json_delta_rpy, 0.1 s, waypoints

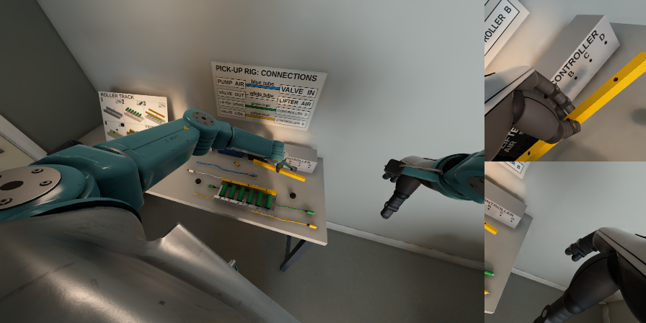R 459 -115 347, 0 0 -100, 100 0 0, 96, tips 15 -12 123, 21 106 124, 4 106 125. L 615 191 78, 0 0 -100, -99 -12 0, 8, tips 15 -35 124, 21 -58 125, 4 -58 125. Base. Head 35 47. Camera 102 46 668, 56 39 -73, 57 -82 0

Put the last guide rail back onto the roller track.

{"right": {"position": {"x": -0.7, "y": -0.4, "z": 0.4}}, "left": {"position": {"x": -83.9, "y": 16.4, "z": 36.8}, "rotation": {"roll": 0.0, "pitch": 0.4, "yaw": 5.2}, "grip": 0.00, "thumb": {"thumb_x": 1.1, "thumb_y": -13.6, "thumb_z": -5.1}, "index": {"index_x": -0.6, "index_y": 9.0, "index_z": -3.2}, "middle": {"middle_x": 0.4, "middle_y": 4.9, "middle_z": -2.1}}, "base": {"forward": -0.2, "left": -0.2, "turn_left": 0.0}, "head": {"pan": -0.2, "tilt": 0.0}}
